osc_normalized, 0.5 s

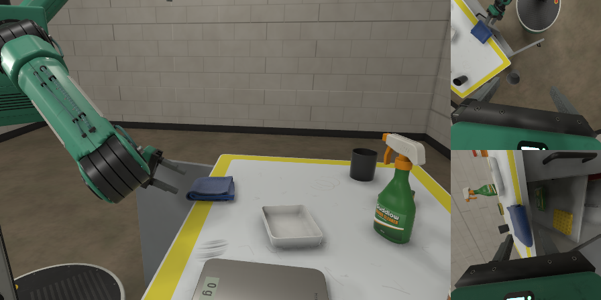R 389 -367 374, 67 -63 -40, -30 27 -92, 56. L 575 -61 900, 0 0 -100, 0 100 0, 110. Camera 1 -1155 763, 55 77 -32, 82 -58 0

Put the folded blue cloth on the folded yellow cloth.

[0.191, -0.182, -0.092, 0.037, 0.027, -0.003, -0.03, 0.000, 0.000, 0.000, 0.000, 0.000, 0.000, -1.00]
